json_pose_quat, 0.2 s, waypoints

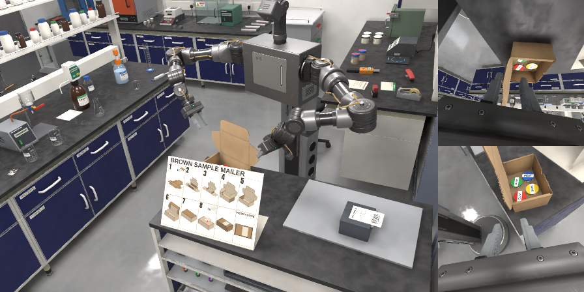R 424 -209 1078, 0 70 -71, 100 0 0, 36. L 423 204 1075, -2 -64 -77, 99 -13 7, 32. Base. Camera 1415 1117 1995, -53 -65 -54, -73 68 -9
{"right": {"position": [0.424, -0.209, 1.078], "rotation": [0.269, -0.652, -0.656, -0.269], "gripper": 0.036}, "left": {"position": [0.423, 0.204, 1.075], "rotation": [0.248, 0.714, 0.613, -0.230], "gripper": 0.032}, "base": [0.000, 0.000, 0.000]}

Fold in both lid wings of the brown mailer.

{"right": {"position": [0.424, -0.210, 1.078]}, "left": {"position": [0.401, 0.202, 1.079], "rotation": [0.295, 0.654, 0.653, -0.241]}, "base": [0.000, 0.000, 0.001]}
